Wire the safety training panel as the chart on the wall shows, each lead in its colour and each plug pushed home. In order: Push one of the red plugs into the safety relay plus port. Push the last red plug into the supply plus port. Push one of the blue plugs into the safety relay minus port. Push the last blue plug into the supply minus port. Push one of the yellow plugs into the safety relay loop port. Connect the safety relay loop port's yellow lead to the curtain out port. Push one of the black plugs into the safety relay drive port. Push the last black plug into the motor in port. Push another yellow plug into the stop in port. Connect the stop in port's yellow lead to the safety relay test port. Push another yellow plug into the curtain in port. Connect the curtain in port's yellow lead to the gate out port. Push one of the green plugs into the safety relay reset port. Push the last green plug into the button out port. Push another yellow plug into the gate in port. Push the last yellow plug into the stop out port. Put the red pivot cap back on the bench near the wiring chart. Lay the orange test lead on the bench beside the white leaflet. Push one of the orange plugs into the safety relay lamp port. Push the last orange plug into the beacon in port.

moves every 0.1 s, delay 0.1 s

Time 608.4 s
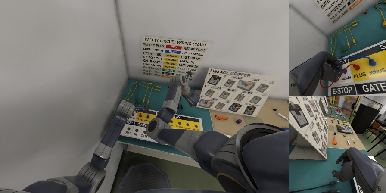C552 R583652359520594527580500440012t515527624i515566626m506543574r490540566l478539560e516615291 L479656339497600498506498400000t513459623i525442627m505452623r489457555l478458551e447633250 E489552

hold
L500500498502500499500
L501500497505500498500
L501501495506500497500
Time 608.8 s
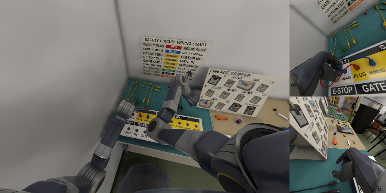C552 R582652359520594527580500440012t515527624i515566626m506543574r490540566l478539560e516615291 L479656339497600499506499400000t514460624i526441627m506452623r489457555l478458551e447633249 E489552

L501501495506500497500t502488496i496512496m500502499
L499502498
L498502501t502487496
L497503502t502487495i497513495
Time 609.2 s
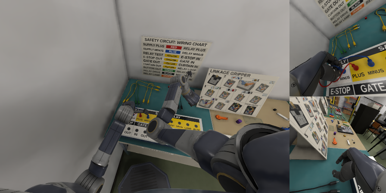C552 R583652359520594527580500440012t515527624i515566626m506543574r490540566l478539560e516615291 L479657339501600507507507400000t514460624i525441627m506452623r489457555l478458551e446634243 E489552

L497503501t502486495i497514495m499503498
hold
L500502499
L500503498t502488496i496512496m500502499
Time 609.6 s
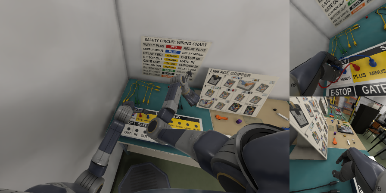C552 R582652359520594527580500440012t515527624i515566626m506543574r490540566l478539560e516615291 L478658339501600507507507400000t514460624i526442627m505452623r489457555l478458551e446634243 E489552

L500503498
L500502498
Lt503486495i496513496m500503499
Lt503485494i496514495m500504498
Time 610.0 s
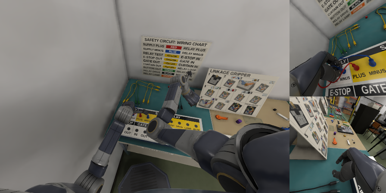C552 R582652359520594527580500440012t515527624i515566626m506543574r490540566l478539560e516615291 L479658339501600507507507400000t514460624i526441627m506452623r489457555l478458551e446634243 E489552

Lt503484494i496515495
hold
L500503498t503486495i496514495
L499504498
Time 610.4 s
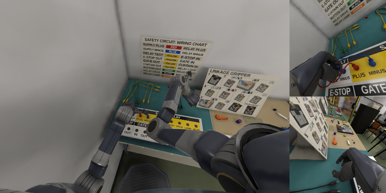C552 R582652359520594527580500440012t515527624i515566626m506543574r490540566l478539560e516615291 L479658339501600507507507400000t514459624i526442627m506452624r489457555l478458551e446634243 E489552

L499505498t502487495m500503498
L499505498i497513496m500503499
L499502498t502492497i497509497m500499500r500501502l500501501
L500496500500500501500t501501499i498502498m500492501r500502506l501501503
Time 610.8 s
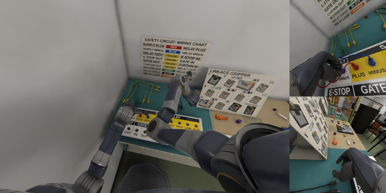C552 R582652359520594527580500440012t515527624i515566626m506543574r490540566l478539560e516615291 L479659339501600507507507400000t514460624i526442627m506452623r489457555l478458551e446634242 E489552

L502494501498500506500t501507501i498497499m500487502r500501506l501502507
L503492501496500510500t501508501i498497499m501487502r500502508l501501504
L504491501496500512500t501508501i499499498m501489502
L504494500496500512500t500504500m500497500l500500502
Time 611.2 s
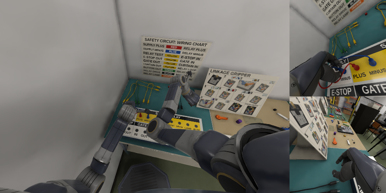C552 R583652359520594527580500440012t515527624i515566626m506543574r490540566l478539560e516615291 L479657340491600503506504400013t515466625i524439626m506439625r490459564l478460557e447633249 E489552

L502496499497500507500t500501500
Lt500499500i500500501m500502500
Li500500501
L500500499t500495500i500502500m500504500l501501501
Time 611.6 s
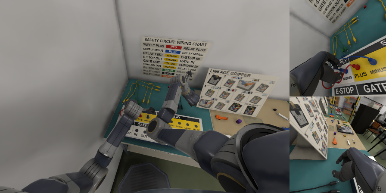C552 R582652359520594527580500440012t515527624i515566626m506543574r490540566l478539560e516615291 L479656340482598500506501400015t515468625i524438625m506438625r490460566l478460558e448632252 E489552

Lt500494500i500506500m500505500
Lm500506500
Lt500495500i500505500m500505500
Lt500495500i500506500m500506500
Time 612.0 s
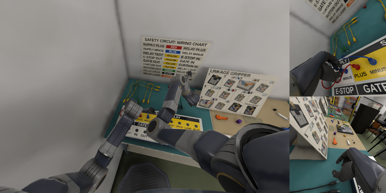C552 R583652359520594527580500440012t515527624i515566626m506543574r490540566l478539560e516615291 L480656340482598500506501400005t515463625i524443626m506443626r490460566l479461559e448632253 E489552

Lt500495500i500506500m500506500
Lt500498500i499507499m500506500
Lt500497499m500502499
Lt500492497i498505498m499502498
